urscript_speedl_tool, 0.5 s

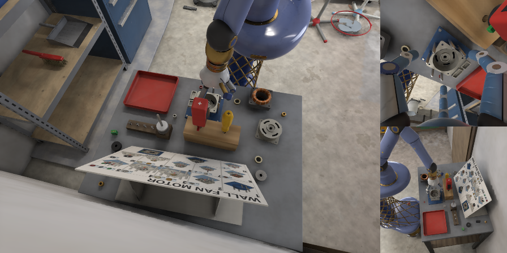R 46 581 402, -6 100 1, -99 -6 16, 109, tips 0 -62 147, 54 31 147, -55 31 147. Base. Camera 688, -4 90 43, 100 5 0

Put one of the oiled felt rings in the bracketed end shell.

speedl(in_tool([0.032, -0.138, -0.005, 0.03, 0.00, -0.66]), a=5)
rq_move(121)
set_thumb([0.000, 0.019, 0.000])
set_index([-0.032, -0.018, 0.000])
set_middle([0.030, -0.018, 0.000])
set_base([0.000, 0.000, 0.000])
